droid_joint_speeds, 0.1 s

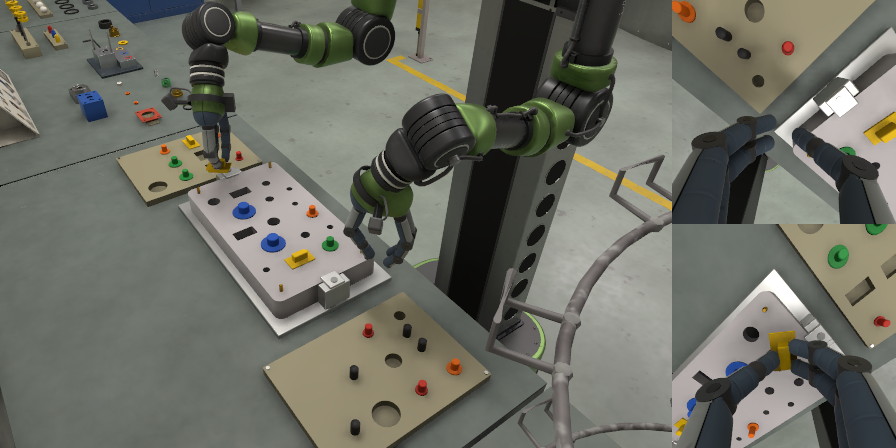R joints 1 7 102 32 -85 129, 544 -175 108, 0 -1 -100, -58 -81 1, 8, tips 0 -12 145, 12 13 146, -12 13 147. L joints 5 -9 118 31 -85 130, 439 198 94, -2 2 -100, 65 -76 -3, 16, tips 0 17 146, 12 -16 147, -12 -16 146. Torso joints 692. Base. Camera 849 680 668, -43 -64 -64, -83 56 0

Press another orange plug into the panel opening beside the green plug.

[-0.34, 0.19, -0.26, 0.10, -0.07, -0.31, 1.00, 0.000, 0.000, 0.000, 0.000, 0.000, 0.000, 0.000, 0.000, 0.000, 0.68, 0.15, -0.15, 0.27, -0.33, -0.53, 0.87, 0.000, 0.000, 0.000, 0.000, 0.000, 0.000, 0.000, 0.000, 0.000, 0.000, 0.000, 0.000, 0.00]
